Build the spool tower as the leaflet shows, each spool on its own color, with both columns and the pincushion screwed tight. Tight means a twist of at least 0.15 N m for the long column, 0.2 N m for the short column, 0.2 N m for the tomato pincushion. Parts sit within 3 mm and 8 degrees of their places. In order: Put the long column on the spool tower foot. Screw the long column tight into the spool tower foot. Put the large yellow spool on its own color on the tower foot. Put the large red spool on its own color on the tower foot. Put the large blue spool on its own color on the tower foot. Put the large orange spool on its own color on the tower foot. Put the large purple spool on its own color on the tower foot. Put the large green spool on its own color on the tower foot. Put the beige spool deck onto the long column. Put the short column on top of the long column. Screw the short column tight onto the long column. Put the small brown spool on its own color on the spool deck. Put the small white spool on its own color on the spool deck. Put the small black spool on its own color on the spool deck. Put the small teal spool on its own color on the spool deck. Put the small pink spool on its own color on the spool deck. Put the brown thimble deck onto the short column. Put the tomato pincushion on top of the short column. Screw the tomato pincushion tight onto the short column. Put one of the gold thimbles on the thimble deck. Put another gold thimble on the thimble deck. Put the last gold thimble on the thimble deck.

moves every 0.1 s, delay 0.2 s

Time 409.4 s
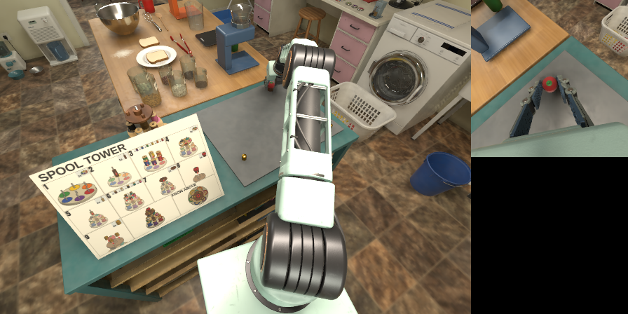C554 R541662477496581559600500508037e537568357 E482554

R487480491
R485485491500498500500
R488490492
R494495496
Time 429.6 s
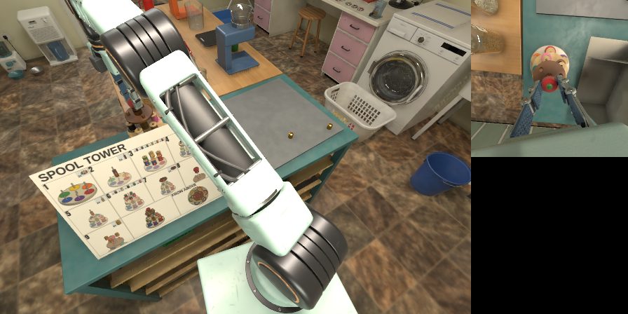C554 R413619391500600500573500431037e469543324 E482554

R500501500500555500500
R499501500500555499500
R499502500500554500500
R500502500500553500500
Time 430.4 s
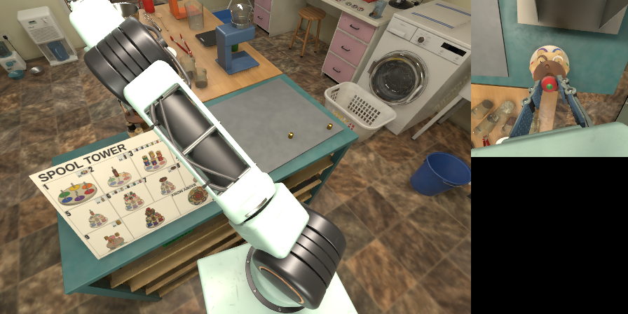C554 R413619391500600500435500424037e465545320 E482554

Re490507494
R500501500500502500500
hold
hold
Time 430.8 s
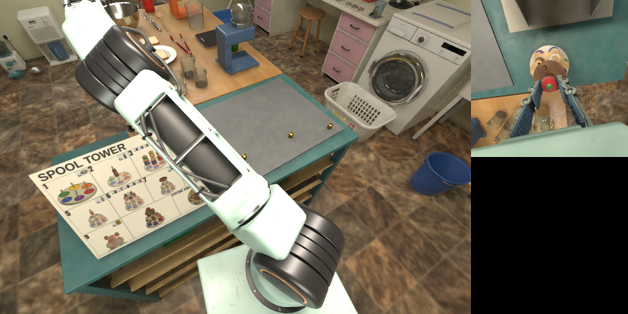C554 R413619391500600500422500438037e462546318 E482554

R499501500500500500515
R499500500500497500509
R499499500500481500500
R500498500500464500500
R500499500500453500500
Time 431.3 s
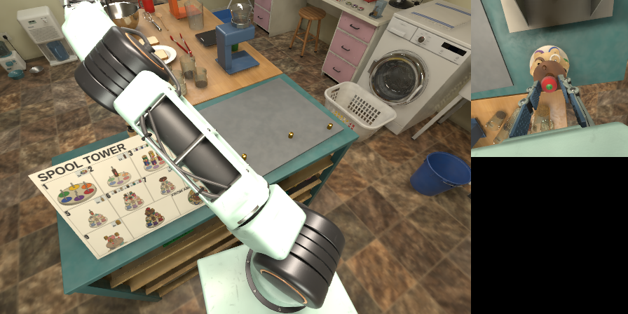C554 R413619391500600500425500434046e462547318 E482554

R500500500500449500500
R500500500500447500500
R500500500500446500500
R500499500500445500500
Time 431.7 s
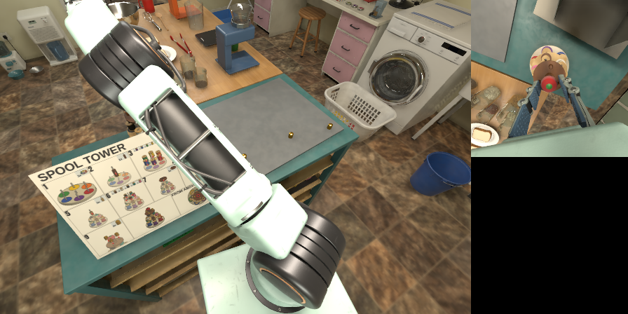C554 R413619391500600500477500403046e464546319 E482554

R500500500500445500500
R500500500500446500500
R500500500500445500500
R500500500500446500500
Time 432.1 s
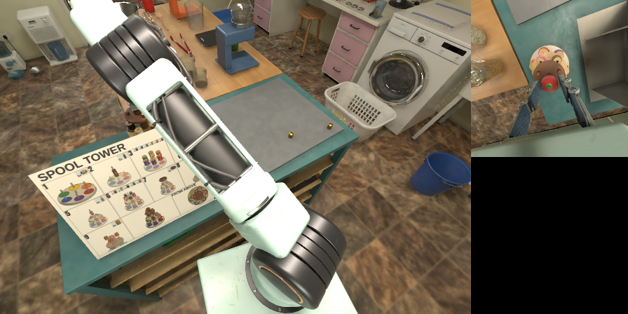C554 R413619391500600500565500424046e467544321 E482554

R500500501500446500500
R500500500500446500500
R500500500500445500500
R500500500500446500500
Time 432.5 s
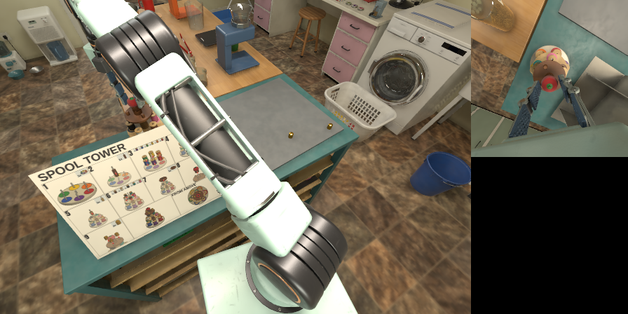C554 R413619391500600500599500486046e468543323 E482554

R500500500500446500500e503499503
R501500500500446500500e502499502
R500500500500445500500e504499504
R500500500500446500500
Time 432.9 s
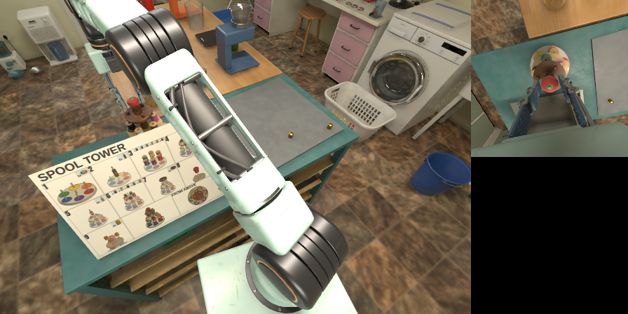C554 R413619391500600500570500571046e471543325 E482554

R500500501500446500500
R500500500500446500500
R500500500500446500500
R500500499500445500500
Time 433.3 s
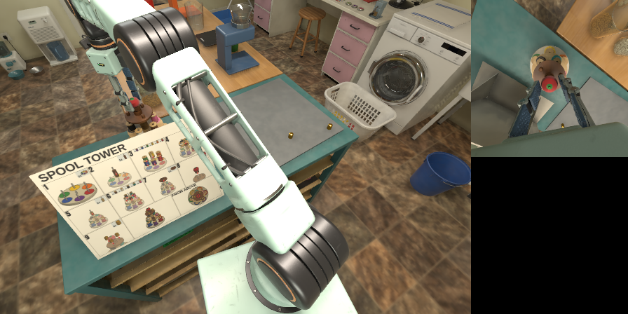C554 R413619392499600500494500600046e473543327 E482554

R500500500500446500500
R500500500500445500500
R500500500500446500500
R500500500500446500500
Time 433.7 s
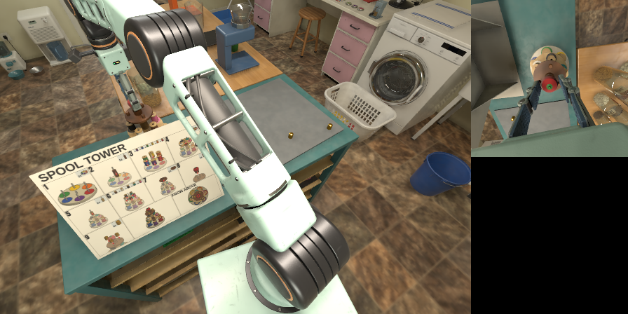C554 R413619391500600499429500571046e475544329 E482554

R500500500500446500500
R500500500500446500500
R500500500500448500500
R501500500500462500500
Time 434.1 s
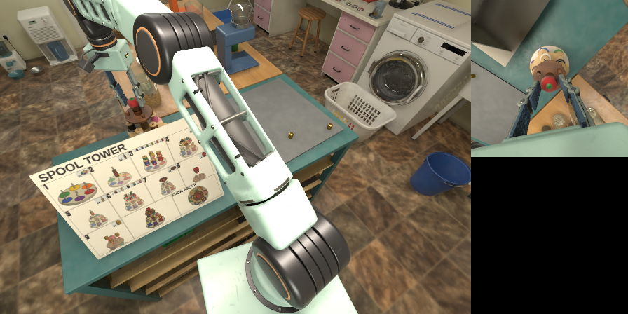C554 R413619391500600499400500496046e477544331 E482554

R500501500500475501500
R500501499500481501500
R500500500500484500480e508505508
R500500500500490500500e508507510
